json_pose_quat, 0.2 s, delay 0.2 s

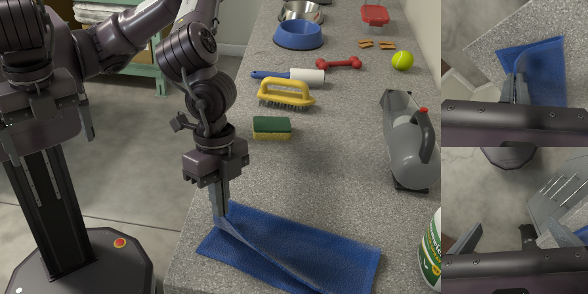R 375 12 1111, 0 0 -100, 0 100 0, 110. L 561 227 999, 22 -6 -97, -14 99 -9, 3. Camera 977 -53 1527, -65 44 -62, 55 83 1
{"right": {"position": [0.375, 0.012, 1.111], "rotation": [0.001, 0.000, -1.000, 0.001], "gripper": 0.110}, "left": {"position": [0.561, 0.227, 0.999], "rotation": [0.107, -0.076, 0.991, -0.038], "gripper": 0.003}}

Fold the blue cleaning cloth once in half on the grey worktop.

{"right": {"position": [0.375, 0.013, 1.111], "rotation": [0.000, 0.000, -1.000, 0.000]}, "left": {"position": [0.565, 0.196, 0.944], "rotation": [0.109, -0.077, 0.990, -0.044], "gripper": 0.000}}
